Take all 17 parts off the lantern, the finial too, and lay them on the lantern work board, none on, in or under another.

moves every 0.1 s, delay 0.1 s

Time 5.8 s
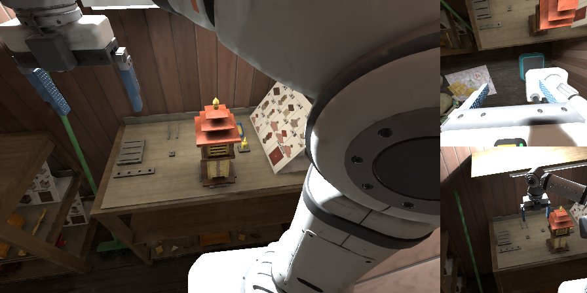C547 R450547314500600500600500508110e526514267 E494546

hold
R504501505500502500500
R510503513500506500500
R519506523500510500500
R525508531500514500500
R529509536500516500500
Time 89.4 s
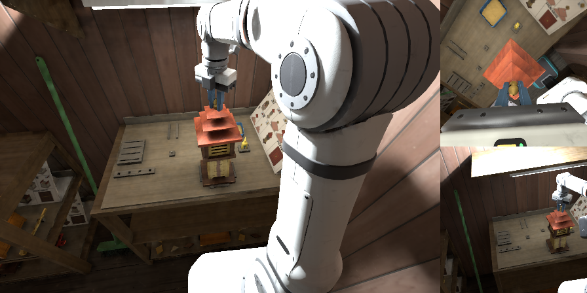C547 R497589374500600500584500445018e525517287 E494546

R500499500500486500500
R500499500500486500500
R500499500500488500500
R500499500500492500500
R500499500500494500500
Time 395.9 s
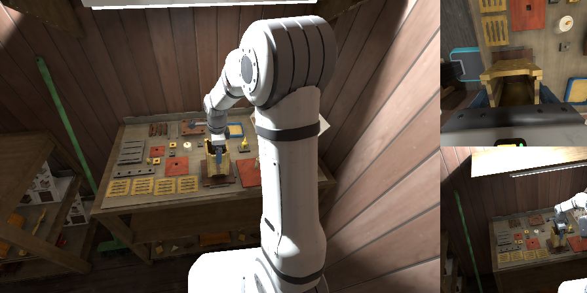C547 R497644374499600501488499599088e519525307 E494546

R500493500
R500493500
R500493500
R500494500
R501494500
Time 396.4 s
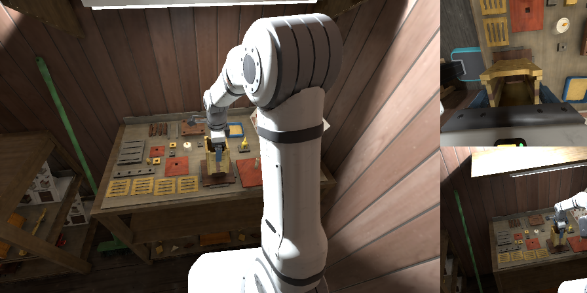C547 R497640374499600500488499599088e520524305 E494546

R501495500
hold
hold
hold
R500492500
R500486503
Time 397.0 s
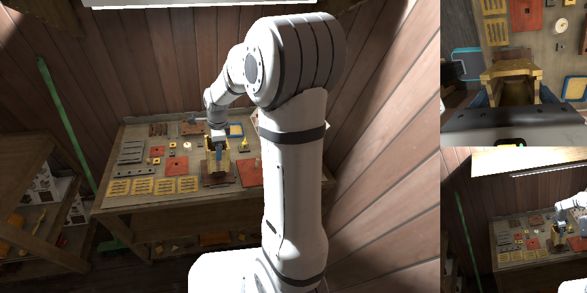C547 R498639375499600500488500599088e520524304 E494546

R500487514
R501494526
R501499534
R500499535
R500499535
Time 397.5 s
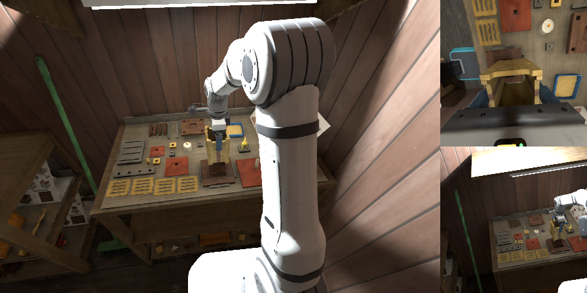C547 R498635385499600500488500599088e520526308 E494546

R500500536
R500501536
R500500535
R501500534
R501502533
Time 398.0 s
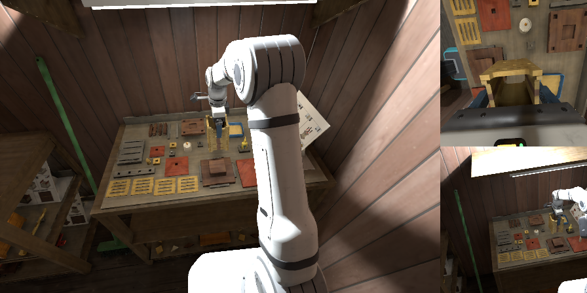C547 R498635403499600500488500599088e518534321 E494546

R500510525
R499519515
R499525506
R500525502
R500520499
